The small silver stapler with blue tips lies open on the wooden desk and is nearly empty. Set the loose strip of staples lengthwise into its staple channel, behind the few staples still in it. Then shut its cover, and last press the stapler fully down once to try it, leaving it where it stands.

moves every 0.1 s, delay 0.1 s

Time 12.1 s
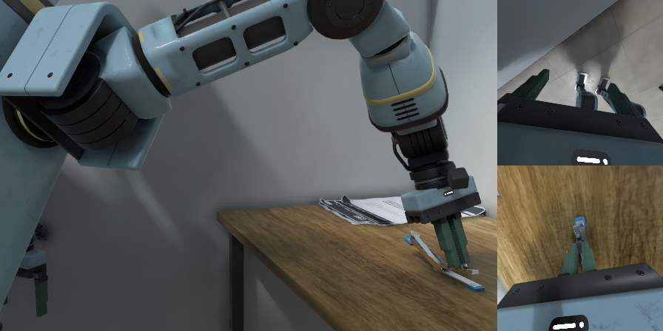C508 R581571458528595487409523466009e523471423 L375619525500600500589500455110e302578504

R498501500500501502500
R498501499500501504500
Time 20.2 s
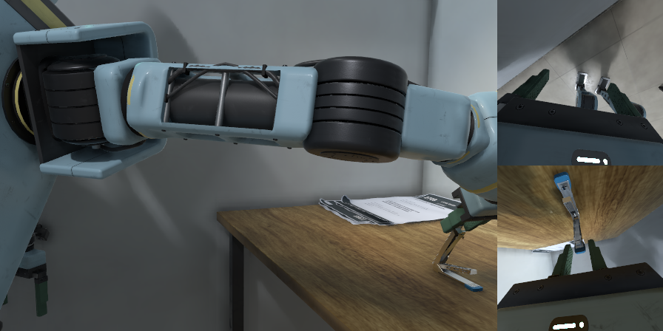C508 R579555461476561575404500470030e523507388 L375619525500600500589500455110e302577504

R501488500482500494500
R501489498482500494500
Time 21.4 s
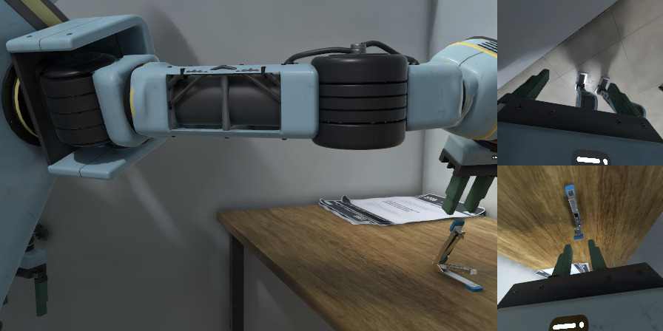C508 R580549460488590541404501471030e525504391 L375619525500600500589500455110e302577504

R500505500481500495500
R500507498481500494500
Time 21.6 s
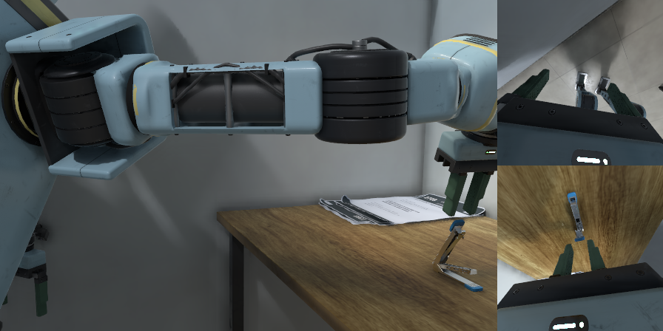C508 R580550460491595529404500471020e526503393 L375619525500600500589500455110e302577504

R501508495482500494500
R503509491482500494500
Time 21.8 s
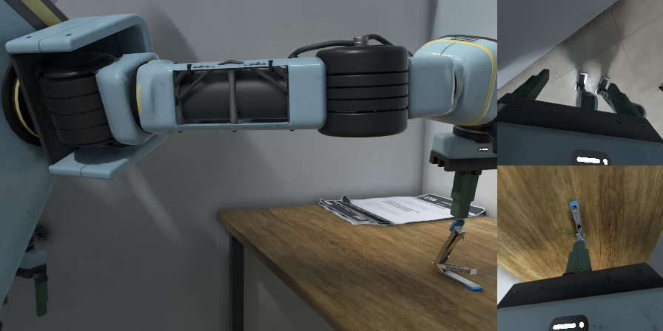C508 R580552459496599515404500471000e527502397 L375619525500600500589500455110e302577504

R505510487484500495500
R504512486490500497500
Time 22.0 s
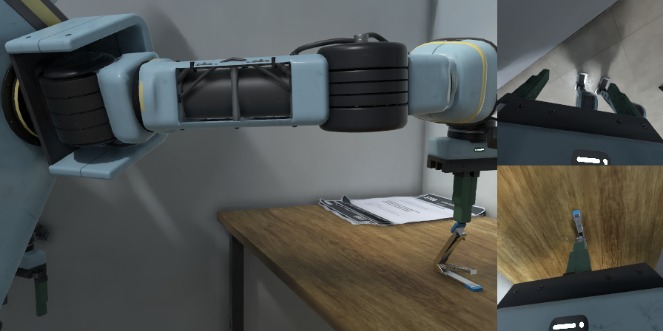C508 R581554457500600502404501471000e528501400 L375619525500600500589500455110e302577504

R504513487496500499500
R503515487
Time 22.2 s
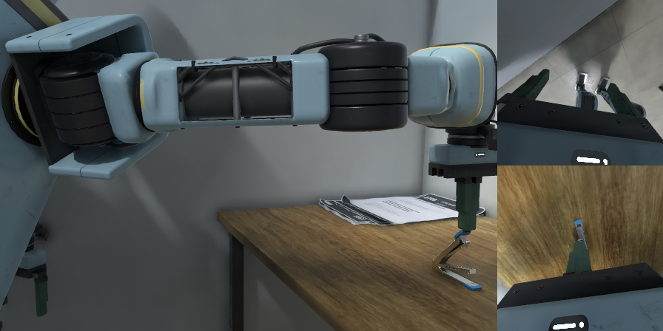C508 R582556454502600496404501471000e528501400 L375619525500600500589500455110e302577504

R503515490
R502512492
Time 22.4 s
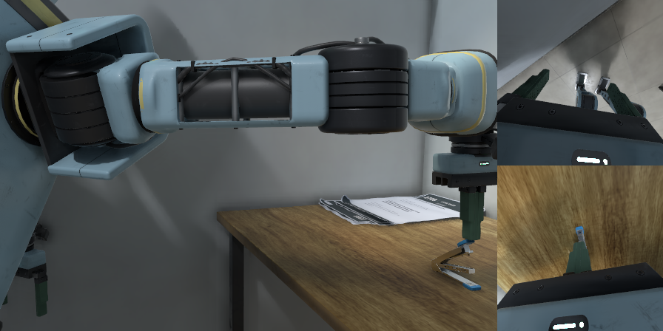C508 R582560451502600496404501471000e527502399 L375619525500600500589500455110e302577504

R502509494
R501508496
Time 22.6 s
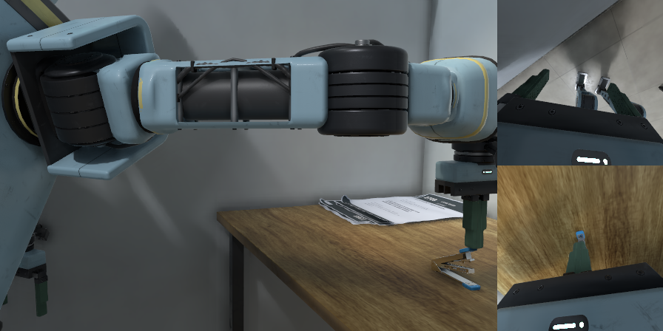C508 R583562449502600496404501471000e527502398 L375619525500600500589500455110e302577504

R501509496
R502511496
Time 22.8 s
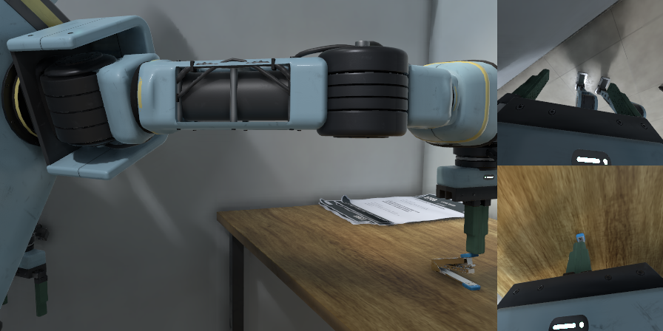C508 R583564449502600496404500471000e527503398 L375619525500600500589500455110e302577504

R502513495
R502514496
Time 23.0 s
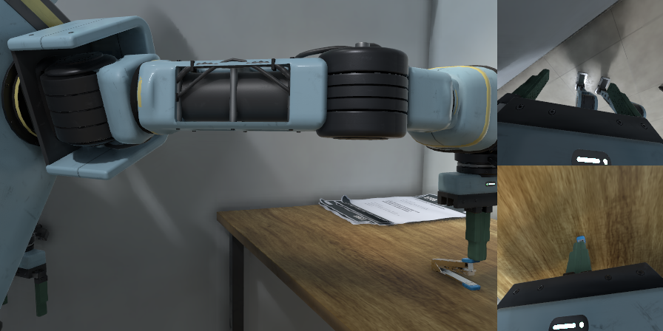C508 R584566448502600496404501471000e527503398 L375619525500600500589500455110e302577504

R501514497
R501513498
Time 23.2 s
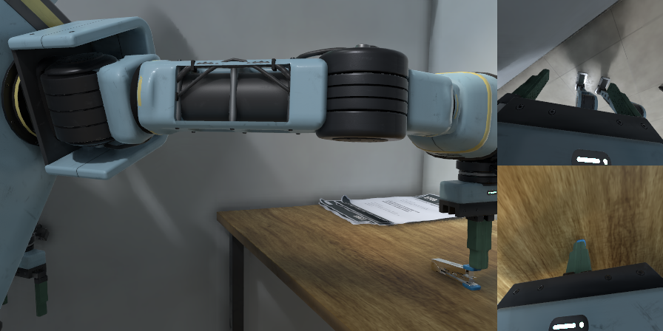C508 R584569447502600496404500471000e527503398 L375619525500600500589500455110e302577504

R500512499
R500512499
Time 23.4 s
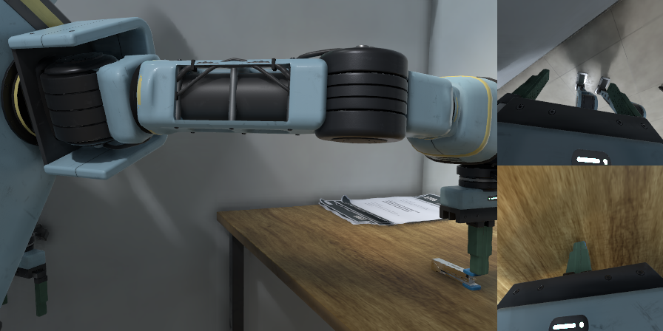C508 R584571447502600496404501471000e527504398 L375619525500600500589500455110e302577504

R500512499
hold
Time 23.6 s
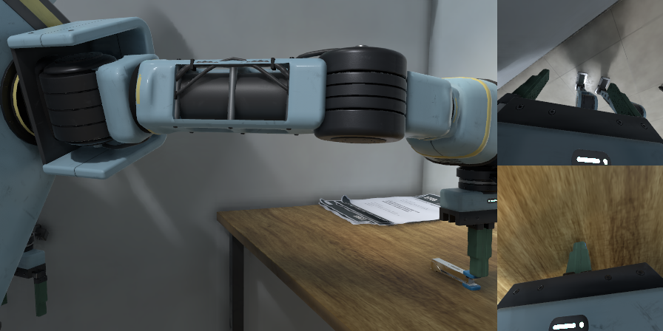C508 R584571447502600497404501471000e527504398 L375619525500600500589500455110e302577504

hold
R500504499
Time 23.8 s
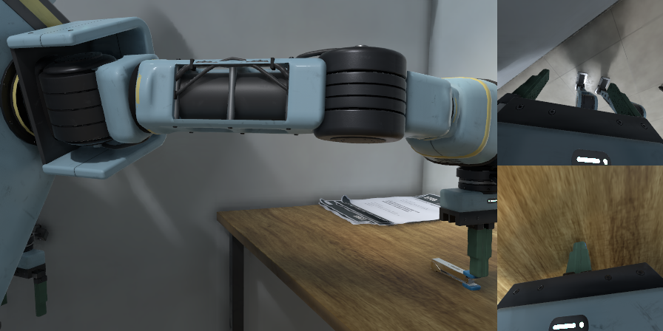C508 R584571447502600497404501471000e527504398 L375619525500600500589500455110e302577504

R499496500
R499488502
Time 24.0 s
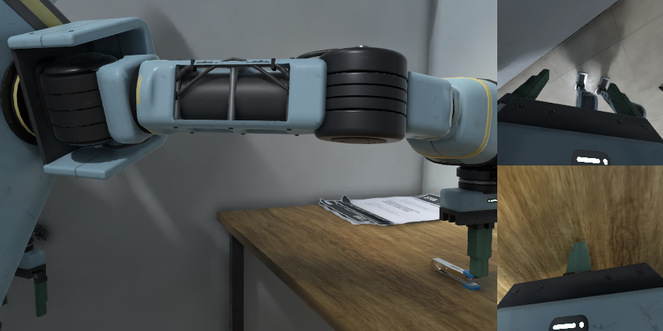C508 R584571447502600496404501471000e527504398 L375619525500600500589500455110e302577504

R498480504
R498478505
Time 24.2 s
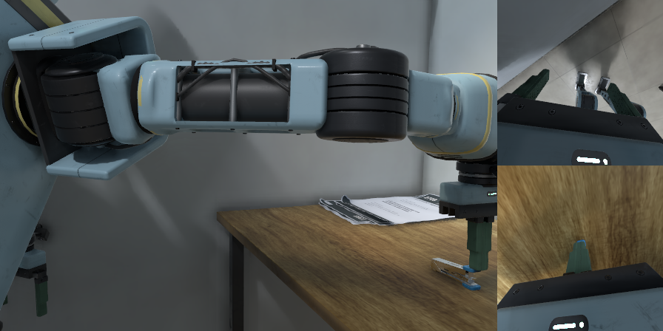C508 R584568447502600496404501471000e527503397 L375619525500600500589500455110e302577504

R499479505
R499487503
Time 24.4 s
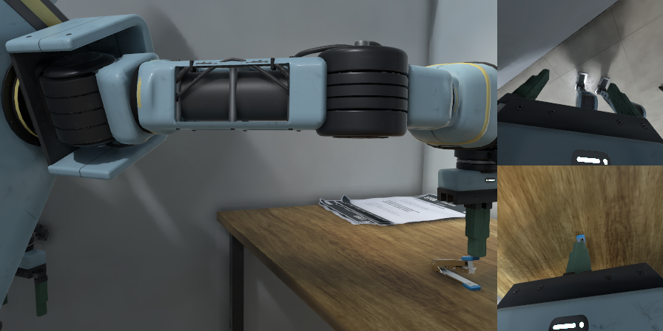C508 R583563448502600496404501471000e527503397 L375619525500600500589500455110e302577504

hold
hold
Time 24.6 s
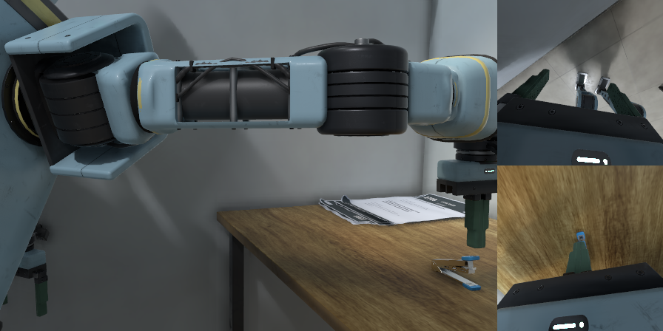C508 R583561449502600496404501471000e527502398 L375619525500600500589500455110e302577504

hold
R500488502500500500540e501501502
R500476503500500500540e501499503
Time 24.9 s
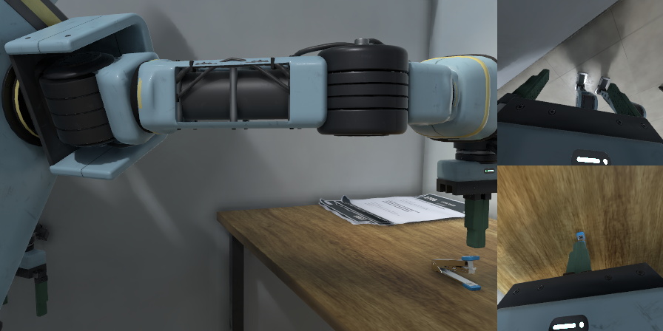C508 R583561449502600496404501471000e527502398 L375619525500600500589500455110e302577504

R499471504500500500540e501496504
R499472504500500500540e501494504
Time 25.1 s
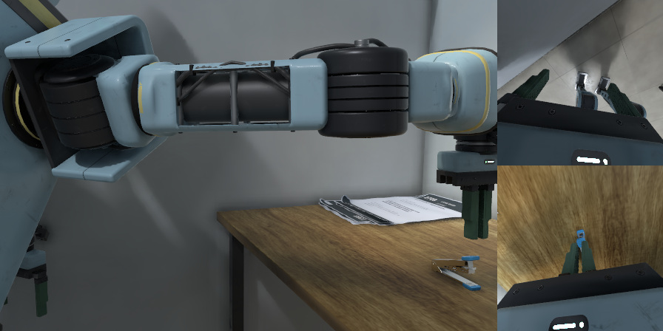C508 R583556449502600496404501471015e527502398 L375619525500600500589500455110e302578504

R499478503499500500540e501496504
R499484502
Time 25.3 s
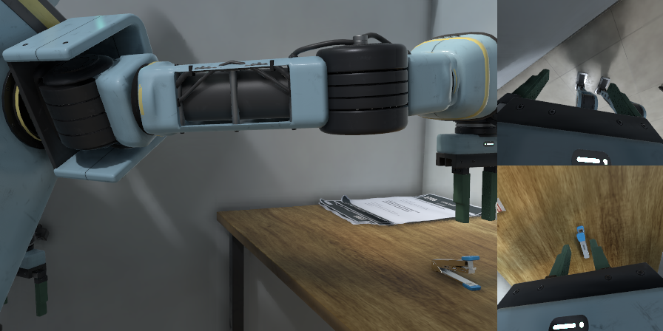C508 R583550450502600496404501471044e527501399 L375619525500600500589500455110e302578504

R499493501
hold
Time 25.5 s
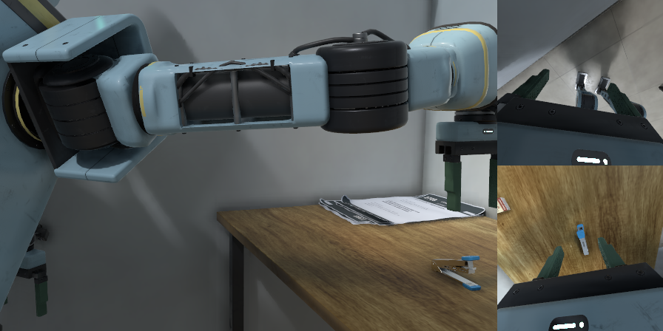C508 R582546451502600496404501471069e527500400 L375619525500600500589500455110e302578504

R500500500
hold
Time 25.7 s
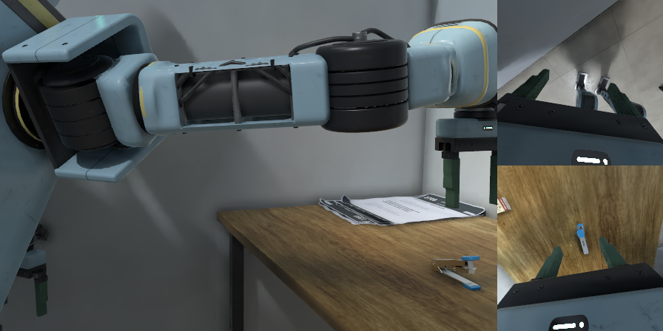C508 R582546451502600495404500471069e527500400 L375619525500600500589500455110e302578504

hold
hold
